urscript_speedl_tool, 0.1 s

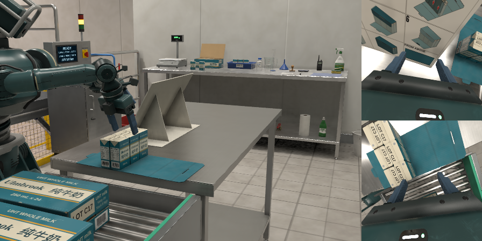R -184 314 1228, 21 94 27, 81 -1 -58, 77. L -230 313 1672, 61 77 -19, -30 0 -95, 78. Base. Camera 471, 0 23 97, 100 0 0

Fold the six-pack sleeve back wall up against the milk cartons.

speedl(in_tool([-0.045, 0.075, 0.031, -0.05, 0.50, 0.17]), a=5) # right
rq_move(84) # right
speedl(in_tool([0.000, 0.000, 0.000, 0.00, 0.00, 0.00]), a=5) # left
rq_move(74) # left
set_base([0.000, 0.000, 0.00])
